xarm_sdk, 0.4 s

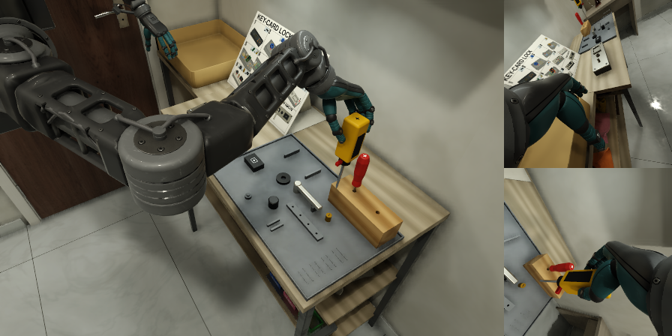R 590 -476 293, 3 -53 -85, 99 13 -4, 36, tips 15 20 124, 21 71 125, 5 71 125, -12 71 121. L 452 394 149, 0 0 -100, -42 91 0, 96, tips 15 12 123, 21 -106 124, 4 -106 125, -13 -107 122. Base. Camera 93 -871 783, 37 60 -71, 85 -53 -1
right.set_servo_cartesian([590.0, -476.2, 292.9, -177.0, 32.1, 99.2])
right.set_gripper_position(317)
right.move_thumb(15.3, 20.0, 124.1)
right.move_index(20.9, 70.7, 125.5)
right.move_middle(4.5, 71.1, 125.4)
right.move_ring(-12.4, 70.9, 121.3)
left.set_servo_cartesian([452.5, 394.2, 149.4, -179.9, -0.2, -154.9])
left.set_gripper_position(850)
left.move_thumb(15.1, 12.1, 123.1)
left.move_index(21.1, -105.7, 124.2)
left.move_middle(4.0, -106.2, 125.3)
left.move_ring(-12.5, -106.9, 121.6)
base.move(0.0, 0.0, 0.0)

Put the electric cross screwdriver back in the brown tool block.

right.set_servo_cartesian([642.0, -558.1, 281.0, -177.4, 32.7, 91.4])
right.set_gripper_position(182)
right.move_thumb(14.6, 55.1, 112.1)
right.move_index(20.3, 49.8, 119.3)
right.move_middle(4.8, 60.5, 121.6)
right.move_ring(-12.2, 66.1, 120.3)
left.set_servo_cartesian([452.8, 394.3, 149.7, -179.9, -0.2, -154.9])
left.move_thumb(15.0, 12.0, 123.1)
base.move(0.2, 0.0, 0.0)
